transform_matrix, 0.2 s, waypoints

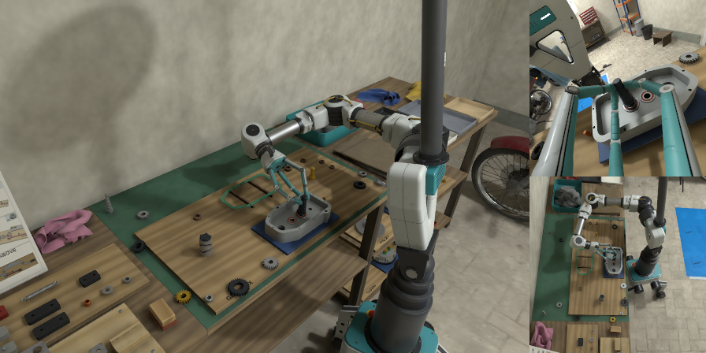R 367 66 100, -88 32 -35, 46 43 -77, 10, tips 0 -9 198, 17 10 198, -5 -4 194. Base. Camera -42 1008 872, 42 -71 -56, -85 -53 3
matrix: 0.094 0.464 -0.881 0.367 0.846 0.430 0.316 0.066 0.526 -0.774 -0.352 0.100; gripper: 0.010; thumb: 0.000 -0.009 0.198; index: 0.017 0.010 0.198; middle: -0.005 -0.004 0.194
base: 0.000 0.000 0.000

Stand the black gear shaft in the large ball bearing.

matrix: 0.090 0.470 -0.878 0.369 0.846 0.429 0.316 0.066 0.525 -0.772 -0.359 0.101; gripper: 0.039; thumb: 0.000 0.017 0.187; index: -0.021 -0.025 0.171; middle: 0.025 -0.015 0.177
